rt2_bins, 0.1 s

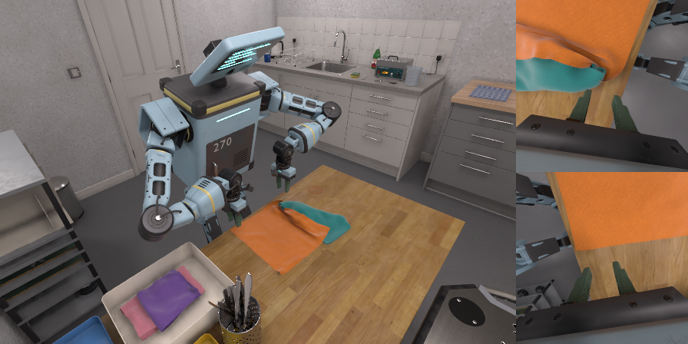R 232 -138 859, 1 -1 -100, 100 0 1, 39. L 229 175 856, 0 1 -100, -100 -1 0, 38. Base. Camera 930 -661 1651, -61 58 -54, 71 70 -4

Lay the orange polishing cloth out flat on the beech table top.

0 128 128 128 128 128 128 165 128 128 128 128 128 126 155 128 128 128
